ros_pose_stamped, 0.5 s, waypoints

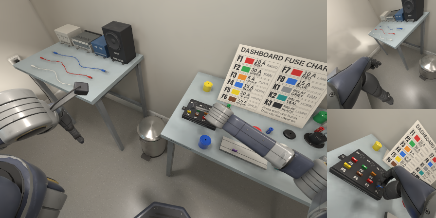R 549 -150 46, 8 -7 -99, 95 -30 9, 0, tips 15 40 124, 24 54 125, 6 54 125, -10 43 56, -22 41 51. L 303 337 233, 8 -5 -100, -58 -82 0, 96, tips 15 12 123, 21 -106 124, 4 -106 125, -13 -107 122, -28 -104 102. Base. Camera 107 14 626, 62 11 -77, 17 -99 0
right_pose: {position: {x: 0.5487, y: -0.1501, z: 0.0462}, orientation: {x: 0.806, y: 0.589, z: 0.010, w: 0.051}}
right_gripper: {position: 0.0000}
right_thumb: {thumb_x: 0.0152, thumb_y: 0.0399, thumb_z: 0.1238}
right_index: {index_x: 0.0243, index_y: 0.0539, index_z: 0.1254}
right_middle: {middle_x: 0.0058, middle_y: 0.0542, middle_z: 0.1247}
right_ring: {ring_x: -0.0097, ring_y: 0.0430, ring_z: 0.0558}
right_little: {little_x: -0.0219, little_y: 0.0413, little_z: 0.0510}
left_pose: {position: {x: 0.3025, y: 0.3367, z: 0.2333}, orientation: {x: 0.952, y: -0.303, z: 0.046, w: 0.013}}
left_gripper: {position: 0.0960}
left_thumb: {thumb_x: 0.0150, thumb_y: 0.0120, thumb_z: 0.1231}
left_index: {index_x: 0.0211, index_y: -0.1056, index_z: 0.1242}
left_middle: {middle_x: 0.0040, middle_y: -0.1062, middle_z: 0.1253}
left_ring: {ring_x: -0.0126, ring_y: -0.1069, ring_z: 0.1215}
left_little: {little_x: -0.0282, little_y: -0.1044, little_z: 0.1022}
base: {forward: 0.0000, left: 0.0000, turn_left: 0.000}

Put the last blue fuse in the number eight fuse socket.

right_pose: {position: {x: 0.5491, y: -0.1510, z: 0.0514}, orientation: {x: 0.809, y: 0.586, z: 0.008, w: 0.035}}
right_gripper: {position: 0.0093}
right_thumb: {thumb_x: 0.0151, thumb_y: 0.0353, thumb_z: 0.1239}
right_index: {index_x: 0.0244, index_y: 0.0593, index_z: 0.1255}
right_middle: {middle_x: 0.0058, middle_y: 0.0596, middle_z: 0.1249}
right_ring: {ring_x: -0.0098, ring_y: 0.0424, ring_z: 0.0559}
right_little: {little_x: -0.0215, little_y: 0.0413, little_z: 0.0510}
left_pose: {position: {x: 0.3030, y: 0.3366, z: 0.2332}, orientation: {x: 0.952, y: -0.303, z: 0.047, w: 0.013}}
